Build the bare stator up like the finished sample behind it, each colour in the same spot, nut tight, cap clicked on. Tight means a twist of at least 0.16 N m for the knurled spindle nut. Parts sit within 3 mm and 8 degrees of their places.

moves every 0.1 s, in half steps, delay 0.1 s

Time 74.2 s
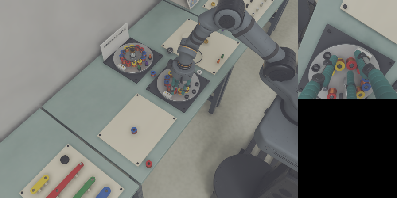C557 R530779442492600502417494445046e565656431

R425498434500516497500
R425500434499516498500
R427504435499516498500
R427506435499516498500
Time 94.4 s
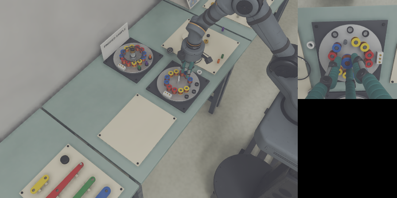C557 R545769460495600502507503400026e581650442

R511542494499492498500
R503526498
R502510499500498500500
hold
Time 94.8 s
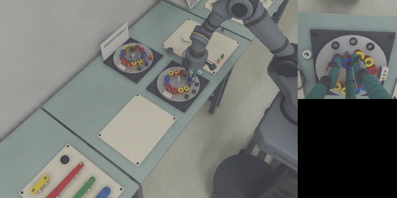C557 R549778458496600502512502401026e579654443

hold
hold
R500506500
R503512500
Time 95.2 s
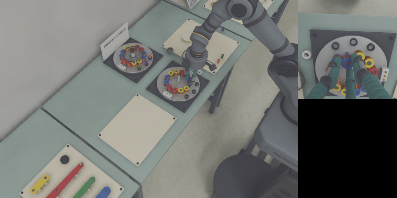C557 R549779458496600501513502401026e579654444

R501518502
R500520500
R500522500
R500524500
